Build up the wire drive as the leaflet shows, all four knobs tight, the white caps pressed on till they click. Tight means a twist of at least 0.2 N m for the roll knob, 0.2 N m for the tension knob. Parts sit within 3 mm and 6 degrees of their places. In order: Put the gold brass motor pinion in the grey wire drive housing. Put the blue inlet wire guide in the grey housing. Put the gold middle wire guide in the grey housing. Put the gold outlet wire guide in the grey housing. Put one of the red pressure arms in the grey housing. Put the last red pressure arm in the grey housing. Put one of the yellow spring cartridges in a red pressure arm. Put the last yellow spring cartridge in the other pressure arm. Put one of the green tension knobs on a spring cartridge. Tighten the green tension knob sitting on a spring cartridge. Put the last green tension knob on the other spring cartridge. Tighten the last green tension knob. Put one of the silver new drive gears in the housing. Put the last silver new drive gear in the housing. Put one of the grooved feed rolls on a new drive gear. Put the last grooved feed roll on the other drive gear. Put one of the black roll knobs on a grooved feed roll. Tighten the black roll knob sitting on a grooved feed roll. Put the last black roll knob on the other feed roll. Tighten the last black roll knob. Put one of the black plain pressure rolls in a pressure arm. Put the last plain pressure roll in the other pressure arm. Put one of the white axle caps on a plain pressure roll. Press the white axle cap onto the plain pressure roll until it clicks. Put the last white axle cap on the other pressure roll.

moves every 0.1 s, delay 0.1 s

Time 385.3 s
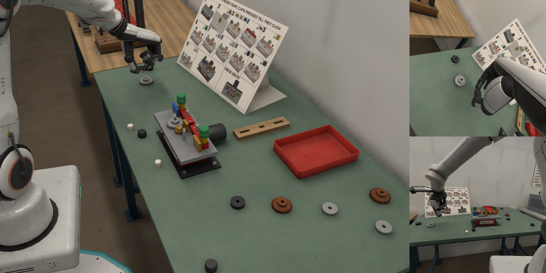C539 R452667543512599489568500573000t524556655i526575657m509562605r486557594l470556585e400561433

R503484463500498503500t501503498i501495497m500500498r500500499l500500499
R504484462500498503500t501506497i502492496m500499495r500500496l500500496
R505485462500498502500t501509496i502490495l501500496
R506486460500498502500t501508496m500500495r500500496l501501496
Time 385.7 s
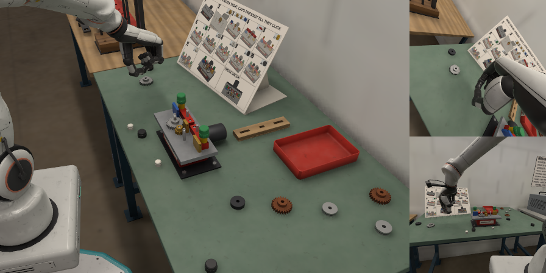C539 R454660527509599491565500576000t524557654i527573656m509561602r486557591l470556582e396556416

R507489461500498502500m500500495r500500496l501501496
R509492461r500501496
R511495461499499501500m500500496r500501496l500501497
R512497461499499501500m500500496r500501496l500501497
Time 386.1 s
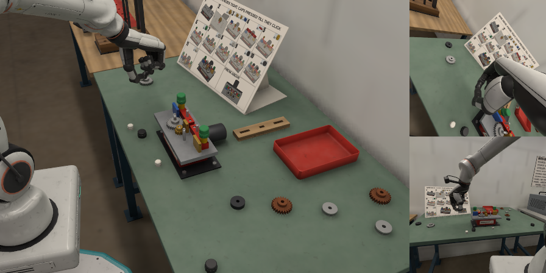C539 R457656510508599493563500578000t524557654i527573656m509561597r486557586l471557578e391554401

R513499461500499501500m500500496r500501496l500501497
R514498462500499501500m500501496r500501496l500501497
R513498463499499501500
R513498462499499501500m500502498r499502498l499501498
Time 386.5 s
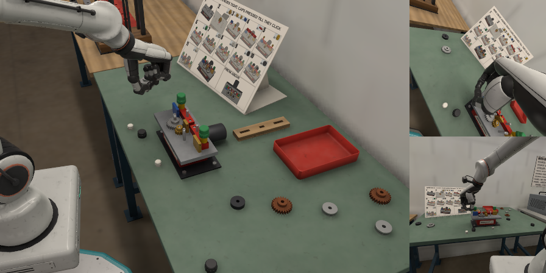C539 R462656494507600494561500579000t524557654i527573656m509562591r486558581l470558574e383555391

R514497461499499501500m500502498
R514497461499499501500r499502499
R514497461500499501500r500502499
R514497461500499501500
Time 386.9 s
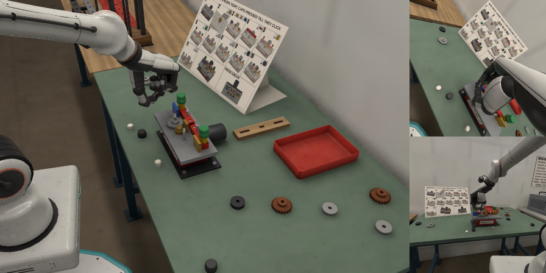C539 R467655477505600495560501580000t524557654i527573656m509564589r485560580l468559572e375557387

R517498463499499501500
R521499465
R526500471499499501500
R530502478
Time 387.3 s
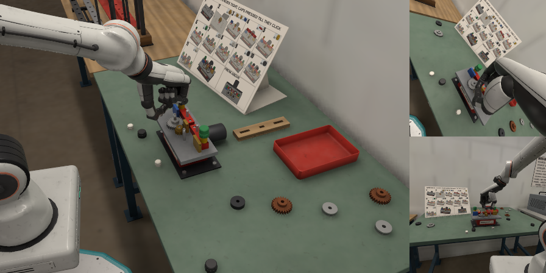C539 R475654462505600496559501581000t524557654i527573656m509564589r486561579l468559572e369558390

R529503486
R524503492
R518503496499500500500
R512503499
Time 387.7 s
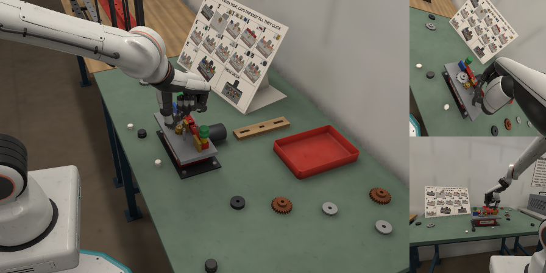C539 R487655456503600496558502581000t524557654i527573656m509564589r486561579l468559572e377555396

R506502500
hold
R500499499
R500499499
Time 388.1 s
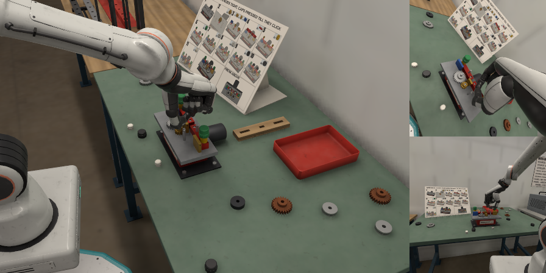C539 R489656456503600495558502581000t524557654i527573656m509564589r486561579l468559572e381555398

hold
R496498500t501506497i501495496m500499501r500500501l501500501
R490496500t500496499i499505499m500497505r500499502l501500504
R481494503t500485500i498517500m499500509r500498507l501497509
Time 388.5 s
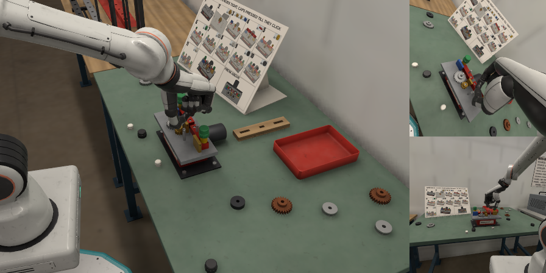C539 R488655456503600495558502581000t524557654i527574656m509563590r486561580l469559573e380555397

R472493507t500482502i498518500m499499509r500497508l501497510
R467494516501501500500t500486503i498515501
R466497528501501501500t500494501m500500503l501499504
R469500538501501501500t500498499m500500506r500500503
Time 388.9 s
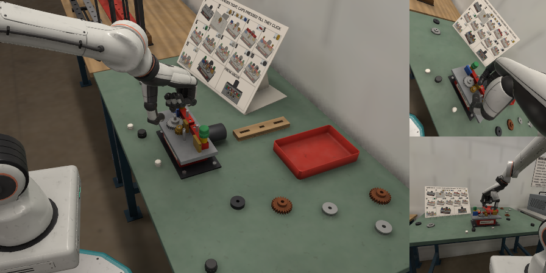C539 R476653462504600496559501581016t524540656i524593656m509562599r486558589l470556583e370557392

R476502543501501501500m500500506
R481504546m500500503r500500503
R484505548m500500501r500500503
R486504549502501501500r500499502
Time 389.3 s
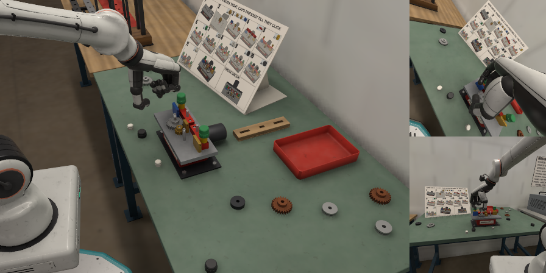C539 R466654481503600495560502580018t524538654i524595657m509562605r486558592l470555584e374557387

R486503550m500500501
R486503550
R486503549
R486504548502501501500
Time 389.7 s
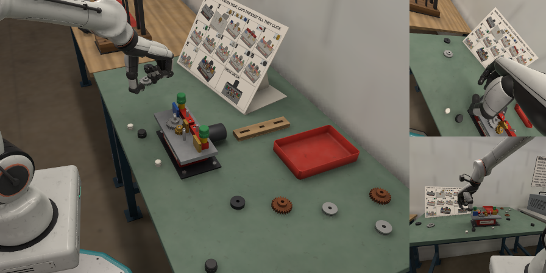C539 R460656503502600496561502579018t524538654i524595657m509562605r486557593l470555584e386555395

R487504547
R488506547
R490511547502501500500
R492516547503501500500
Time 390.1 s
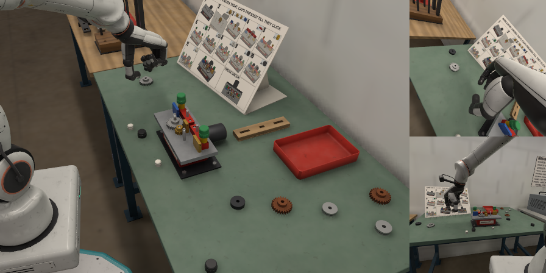C539 R454658525502600496562502579018t524538654i524595657m509562605r486557593l470555584e394555408

R494519547
R495521545502501500500
R495524543
R496524538502501500500
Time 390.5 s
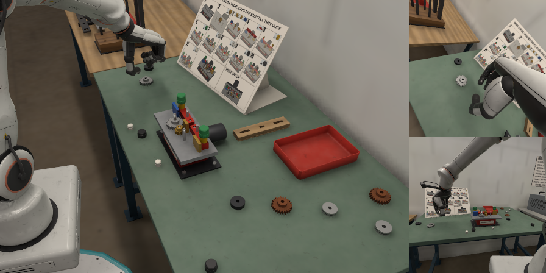C539 R451667545501600497563502578018t524538654i524595657m509562605r486557593l470555584e400558426

R496524531
R498519522
R499513514
R500507507
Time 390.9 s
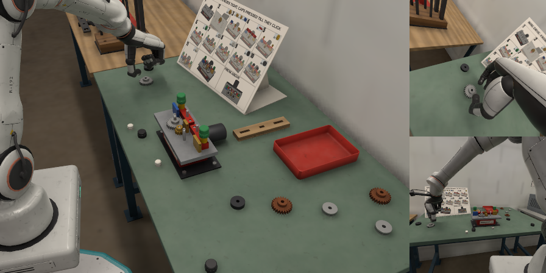C539 R449676558501600498563501577018t524538654i524595657m509562605r486557593l470555584e403565440

R501503502
hold
hold
hold
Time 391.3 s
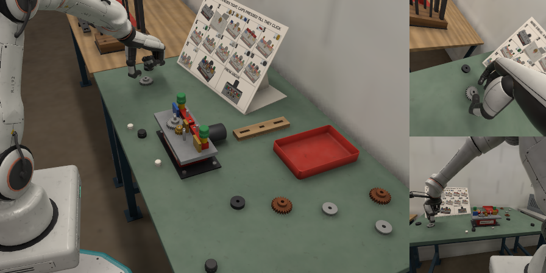C539 R449678559501600499564500577018t524538654i524595657m509562605r486557593l470555584e404566443

R501505499501502500500t500501500i500498499
R502510499501505500500t500504499i500496498m500500498r500500498l500500498
R502513500500506500500t500501500i500499500m500501500r500500501l500501500
R501512500500505500500t500502500i500498500m500500499r500500499l500500499
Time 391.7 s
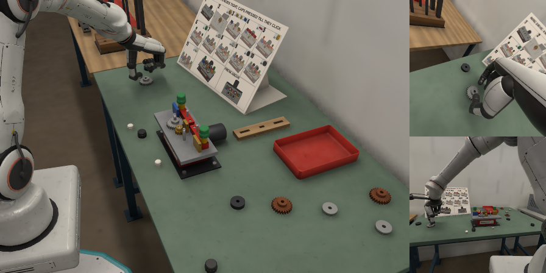C539 R450681559501600499567500574015t524541654i524593655m509562604r486557592l470555583e404566444

R501510499500504500500t500499501i500501501m500500502r500500501l500500501
R501506499m500500501r500500501
R500503499500501499500
R499502499
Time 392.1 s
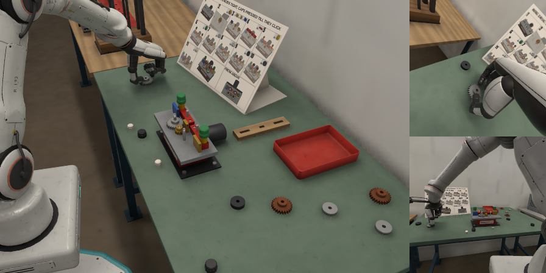C539 R451685560501600499571500571016t524540655i524594656m509562605r486557594l470555584e405568446

hold
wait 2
R499500499t500501500i500499500
R498500499i500498500
hold
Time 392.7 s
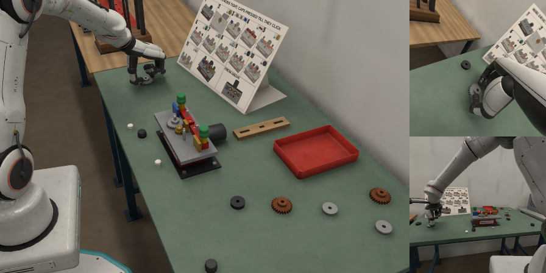C539 R451686560501600499571500571016t524540655i524594656m509562605r486557594l470556584e404568447

hold
hold
Rt500504500i500495500
hold
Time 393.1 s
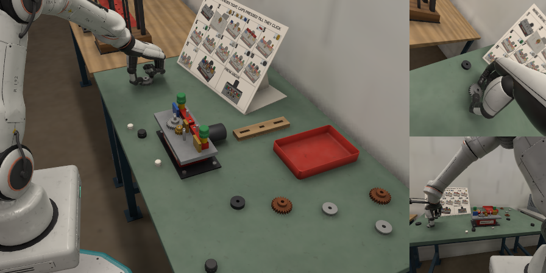C539 R450686560501600499571500571015t524541655i524592656m509562605r486557594l470556584e404568447

Ri500495500
Rt500501499i500497499r500500499
Rt501502498i501496498m500500498r500500498l501500498
Rt501503498i501495498m500500497r500501497
Rm500500496r500501497l500501497
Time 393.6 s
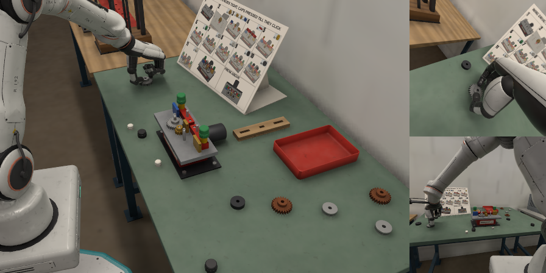C539 R450686560501600499571500571011t524543654i525589656m509562604r486557593l470556583e404568447

Rt500503499r500501497
Rt500503499i500497499m500500497r500501497l500501497
Rt500504499m500500496r500500496l500501497
Rt500505499i500496499m500500496r500500496l501501497
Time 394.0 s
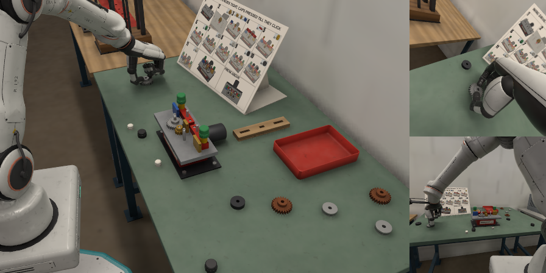C539 R450686559501600499571500571007t525545654i525586655m509562600r486558589l470557580e404568447

Ri501495499m500500496r499501496l500501497
Rt501506498i501494498m500500496r499501497l500501497
Rt501507498i501493498m500501496r500501497l500501497
Rt501508497i501493497m500501497r500501497l500501497
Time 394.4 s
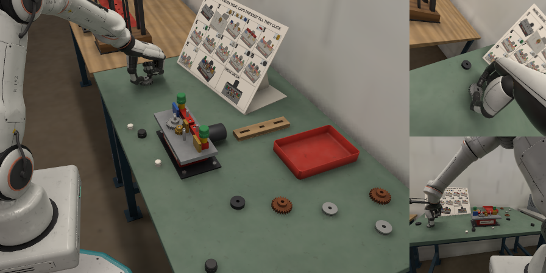C539 R450686559501600499571500571006t524546654i525585656m509562594r486559584l469558576e404568447

Rm500501497r500501497
Rt501508497i501492497m500501497r500501497l500500498
hold
hold
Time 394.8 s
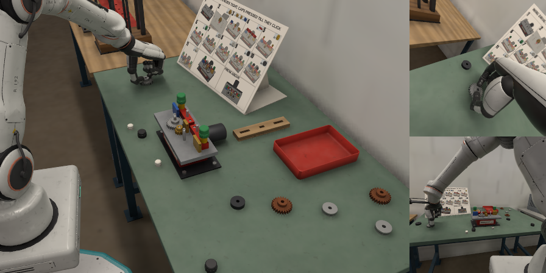C539 R450686559501600499571500571006t524546654i525585656m509563590r486560580l469559573e404568447

Rt501509497r499501499
Rt501511496i502490495
Rt501512496i502489495
Rt501513495i502488494r500501500
Rt502513495i503487494m500500501r500500501
Rt502514495l501500501
Rt502514494i503486493r500500501
Rt502515494m500500501
Ri502485492
hold
Rt502517493i502484492m500500499
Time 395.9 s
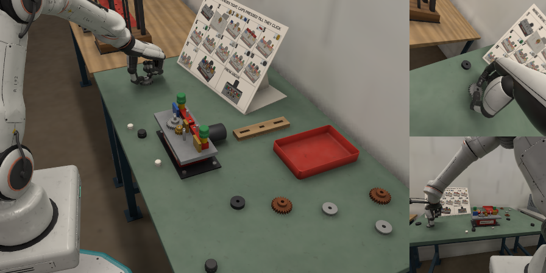C539 R450686559501600499571500571006t525547654i526585656m509564591r486561581l469559573e404568447

hold
Rt502518492i503483491r500500499l500500499
hold
hold
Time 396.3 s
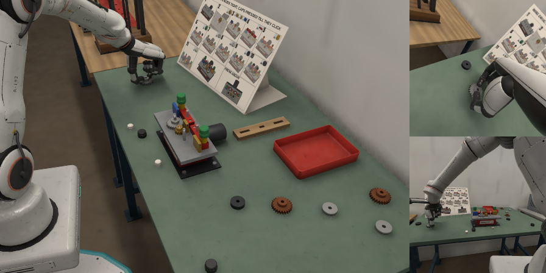C539 R450686559501600499571500571006t525547654i526585656m509564590r486561580l469559573e404568447

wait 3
R500499499
R500498499
R500497499t502516493i502484491m500501499r499501499
R500496499t501511495i501488494m500501498r499501498l501501499
R500494499t501507497i501492496
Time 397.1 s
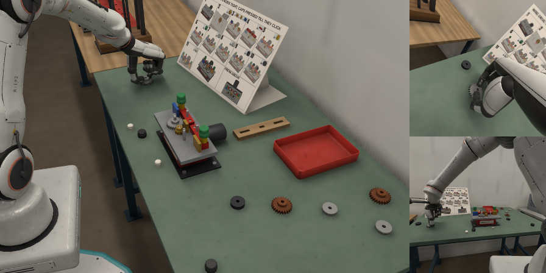C539 R450685559501600499571500571006t525547654i525585656m509564589r485561580l468559572e404568446

R500494499
hold
Rt501508497
hold
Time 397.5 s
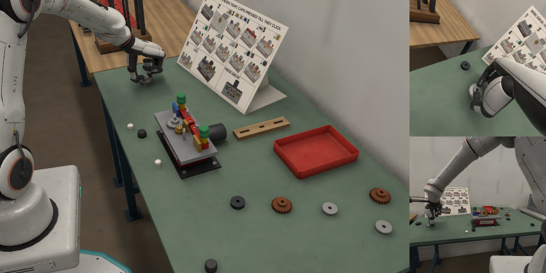C539 R450684559501600499571500571006t525547655i525585656m509565588r485561579l469560571e404568446

hold
hold
R499497499
R500496499
